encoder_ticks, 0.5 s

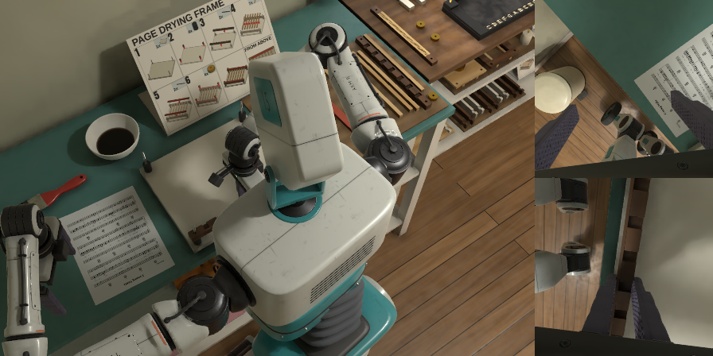R joints 101 24 -108 125 -90 73 17, 310 -63 71, 0 0 -100, 99 -13 0, 22. L joints 94 83 -74 115 99 -108 84, 353 405 214, 0 0 -100, 77 -64 0, 128. Torso joints 342. Base. Camera -356 416 1438, 42 -35 -84, -66 -75 -2
3195,2323,819,3472,1028,2880,2237,22,3117,2995,1209,3360,3179,820,3004,128,342,0,0,2048

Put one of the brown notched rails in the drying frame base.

3193,2322,817,3472,1024,2879,2239,37,3117,2995,1210,3359,3179,820,3004,128,342,0,0,2048
